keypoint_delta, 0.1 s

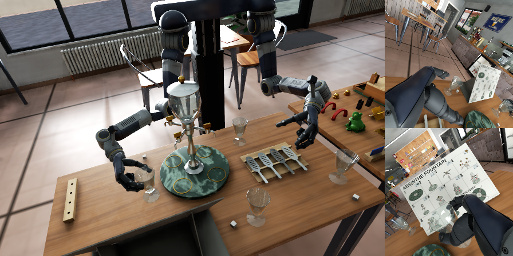R -235 620 545, 90 38 -21, -23 0 -97, 58, tips 14 11 124, 24 86 126, 6 82 125, -10 43 56, -22 42 51. L 282 541 629, -89 37 -25, -27 0 96, 96, tips 15 12 123, 24 -105 125, 6 -106 125, -10 -40 66, -21 -39 60. Base. Camera 765, -6 61 79, 99 10 0

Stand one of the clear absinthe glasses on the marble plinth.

R525500510494498513516498539t501512499i499493500m500492499r500499500l500500500 L500500500t500500500i499499500m500500500r500500500l500500500 B500500500
